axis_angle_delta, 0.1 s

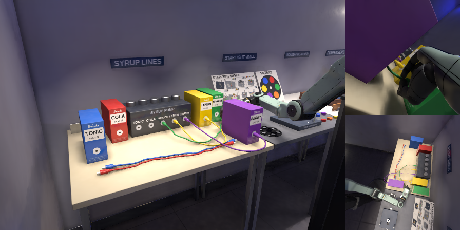R 116 -649 898, 50 -34 -79, 81 -14 57, 0, tips 20 46 129, 25 66 132, 8 54 75, -13 52 67. Base. Camera 1008 295 1364, -46 -82 -33, -87 49 -1

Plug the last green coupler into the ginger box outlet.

position: 0.0 0.0 0.1; rotation: -0.39 0.64 0.67 0.1; thumb: 0.5 2.0 -1.2; index: 0.4 -2.0 -1.4; middle: 0.0 0.0 0.0; ring: 0.0 0.0 0.0
